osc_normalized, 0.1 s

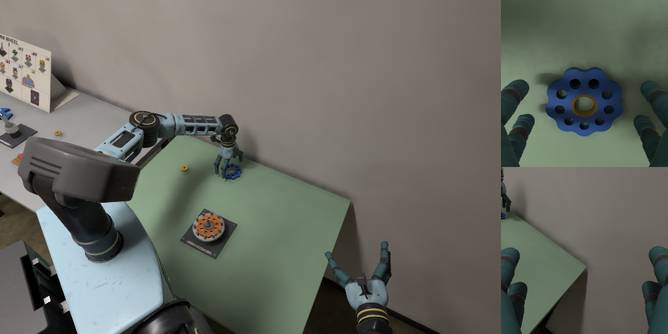R 518 -276 314, 66 72 -20, 72 -55 42, 112, tips 19 -66 131, 19 66 131, -19 66 131, -19 -66 131. L 568 361 35, 0 0 -100, 96 29 0, 99, tips 19 58 131, 19 -58 131, -19 -58 131, -19 58 131. Base. Camera 98 -368 997, 42 52 -75, 80 -60 3

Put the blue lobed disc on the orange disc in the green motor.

[0.000, 0.000, 0.000, 0.000, 0.000, 0.000, -1.00, 0.000, 0.000, 0.000, 0.000, 0.000, 0.000, 0.000, 0.000, 0.000, 0.000, 0.000, 0.000, -0.004, 0.005, -0.031, 0.000, 0.000, 0.000, -0.78, 0.000, 0.000, 0.000, 0.000, 0.000, 0.000, 0.000, 0.000, 0.000, 0.000, 0.000, 0.000, 0.000, 0.000, 0.000]
